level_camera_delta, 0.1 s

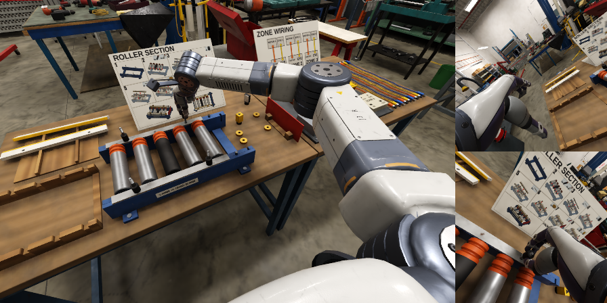R -159 420 594, 0 100 0, -45 0 89, 12, tips 14 33 124, 24 60 126, 6 60 125, -10 43 56, -22 42 51. L -530 170 89, -19 91 38, 41 42 -81, 96, tips 15 12 123, 21 -106 124, 4 -106 125, -13 -107 122, -28 -104 102. Base. Camera 544, 0 72 69, 100 0 0

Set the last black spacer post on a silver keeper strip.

R500512499500500500488t501511497i499493498m500496498r499500500l501500500 L500500500 B500500500
